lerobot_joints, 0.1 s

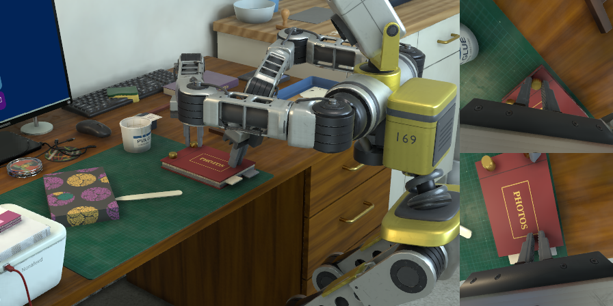R joints 94 -1 -96 104 -106 92 -66, 363 76 41, 34 -5 -94, -15 -99 0, 10. L joints 92 12 -92 70 92 -89 -7, 517 31 44, 0 0 -100, -90 -43 0, 21. Torso joints 236. Base. Camera -524 1561 843, 47 -78 -41, -86 -52 -1
{"right_j1.pos": 94.1, "right_j2.pos": -1.2, "right_j3.pos": -95.6, "right_j4.pos": 104.0, "right_j5.pos": -105.8, "right_j6.pos": 91.5, "right_j7.pos": -65.7, "right_grip.pos": 9, "left_j1.pos": 91.5, "left_j2.pos": 12.0, "left_j3.pos": -91.9, "left_j4.pos": 69.6, "left_j5.pos": 92.0, "left_j6.pos": -88.8, "left_j7.pos": -6.9, "left_grip.pos": 19, "t1.pos": 235.6, "forward.pos": 0.0, "left.pos": 0.0, "turn_left.pos": 0.0}

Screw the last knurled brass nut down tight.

{"right_j1.pos": 95.0, "right_j2.pos": -1.0, "right_j3.pos": -94.0, "right_j4.pos": 103.9, "right_j5.pos": -104.3, "right_j6.pos": 92.9, "right_j7.pos": -66.4, "right_grip.pos": 9, "left_j1.pos": 94.1, "left_j2.pos": 11.7, "left_j3.pos": -92.8, "left_j4.pos": 69.2, "left_j5.pos": 94.4, "left_j6.pos": -89.8, "left_j7.pos": -35.1, "left_grip.pos": 0, "t1.pos": 219.1, "forward.pos": 0.0, "left.pos": 0.0, "turn_left.pos": 0.0}
